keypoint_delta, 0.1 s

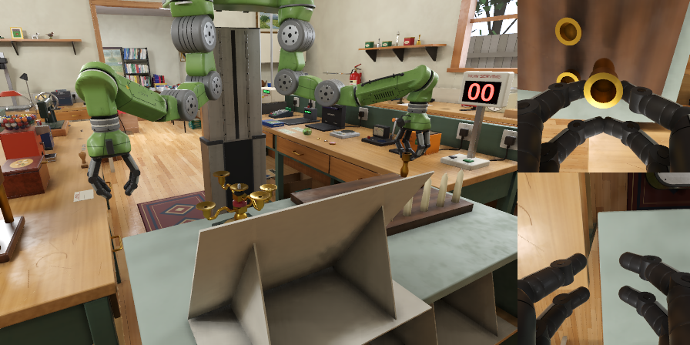R -356 291 722, 0 100 0, 89 0 45, 29, tips 18 -23 147, 18 22 147, -18 22 147, -18 -22 147. L 524 320 1060, 0 100 0, -47 0 88, 21, tips 19 18 145, 18 -19 145, -18 -5 141, -18 5 141. Base. Camera 1321, -1 33 94, 100 2 0

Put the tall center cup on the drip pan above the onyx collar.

R500500500496500498504500502t500500499i500500500m500500500r500500500 L495498497506501487492501513t500467481i500547468m500530478r500469477 B500500500
